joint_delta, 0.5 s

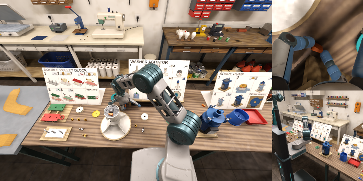R joints 11 -64 44 93 9 43 52, 507 283 21, 8 -9 -99, 99 -8 9, 22, tips 0 -21 157, 118 0 143, 0 21 157, -117 0 144. Torso joints 595. Base. Head 3 49. Camera 18 167 764, 66 3 -75, 5 -100 0

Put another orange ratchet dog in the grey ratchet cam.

R464517503464505535512485t500505498i495500503m500493497r510500507 B500500500 E501500
